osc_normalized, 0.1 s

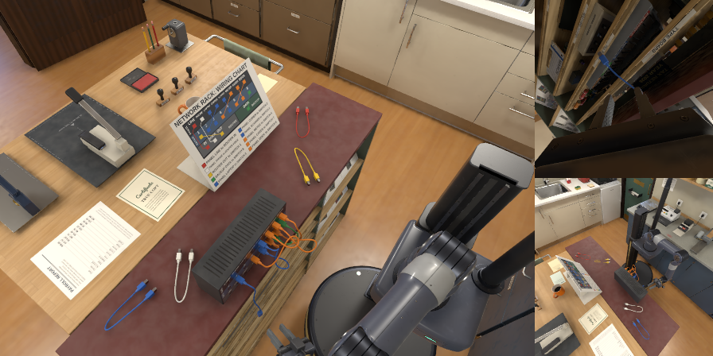R 377 -286 785, -29 -89 -36, 80 -43 42, 39. Base. Camera 619 -158 2005, -47 -33 -82, -58 82 0

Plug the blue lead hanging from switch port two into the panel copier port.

[-0.012, -0.029, -0.033, 0.064, 0.020, 0.018, 0.29, 0.000, 0.000, 0.000]
